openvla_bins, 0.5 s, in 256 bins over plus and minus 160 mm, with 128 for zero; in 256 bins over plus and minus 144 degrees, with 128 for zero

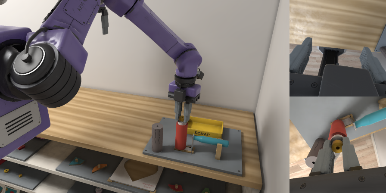R 131 71 810, 1 91 42, 84 22 -49, 21. L -210 -277 982, 1 91 42, 92 16 -37, 94. Base. Camera 537, -1 -91 -42

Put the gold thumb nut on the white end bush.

128 128 128 128 138 133 95 128 128 128 128 128 128 255 128 128 128
